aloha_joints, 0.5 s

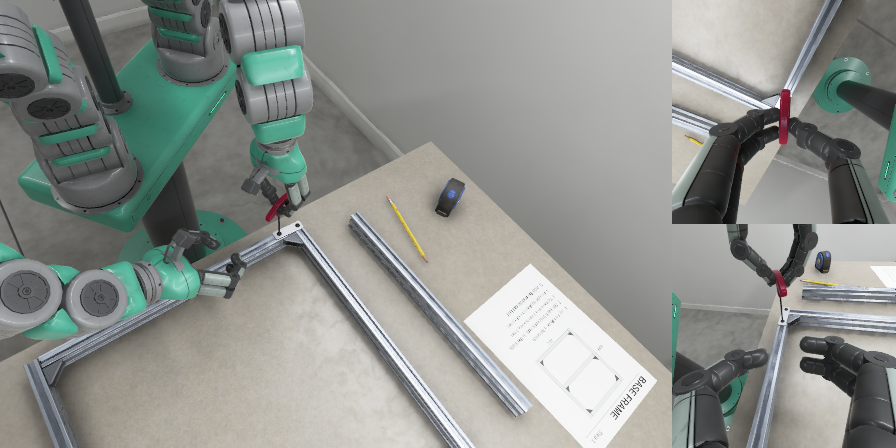R joints 46 6 19 28 16 25 -34, 435 -353 119, 37 78 -50, 91 -43 0, 30, tips 0 -24 129, 12 23 131, -12 23 130. L joints -82 11 21 10 -37 32 38, 482 -241 144, 4 0 -100, -97 22 -4, 4, tips 0 11 145, 12 -10 146, -12 -10 146. Camera 652 -673 786, -9 55 -83, 94 31 11
[-1.433, 0.187, 0.373, 0.176, -0.650, 0.559, 0.655, 0.03, 0.000, 0.011, 0.145, 0.012, -0.010, 0.146, -0.012, -0.010, 0.146, 0.801, 0.113, 0.340, 0.491, 0.279, 0.437, -0.585, 0.24, 0.000, -0.024, 0.129, 0.012, 0.023, 0.131, -0.012, 0.023, 0.130]

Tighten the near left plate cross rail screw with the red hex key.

[-1.385, 0.191, 0.359, 0.180, -0.593, 0.554, 0.113, 0.00, 0.000, -0.020, 0.125, 0.012, 0.012, 0.133, -0.012, 0.015, 0.133, 0.801, 0.113, 0.340, 0.491, 0.279, 0.437, -0.585, 0.24, 0.000, -0.024, 0.129, 0.012, 0.023, 0.131, -0.012, 0.023, 0.130]
